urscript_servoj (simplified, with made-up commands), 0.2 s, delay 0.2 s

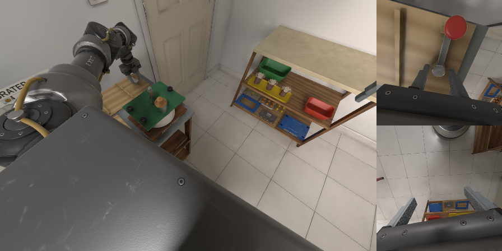R joints 131 25 -129 84 -75 38 141, 577 -290 356, 0 0 -100, 0 100 0, 110. L joints 83 47 -132 27 -59 38 -16, 519 690 39, 0 0 -100, 99 -16 0, 44. Torso joints 734. Base. Head 32 59. Camera 108 36 634, 43 27 -86, 53 -85 0
right: servoj([2.2789, 0.4326, -2.2564, 1.4636, -1.3076, 0.6636, 2.4668])
right: rq_move(0)
left: servoj([1.4489, 0.8215, -2.3125, 0.4767, -1.0237, 0.6659, -0.2767])
left: rq_move(152)
set_torso([0.734])
set_base([0.000, 0.000, 0.0000])
set_head([0.5595, 1.0332])

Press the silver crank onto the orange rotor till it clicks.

left: servoj([1.4020, 0.7979, -2.3333, 0.4315, -0.9775, 0.7086, -0.2520])
left: rq_move(208)
set_base([0.000, 0.000, -0.0001])
set_head([0.5580, 1.0329])
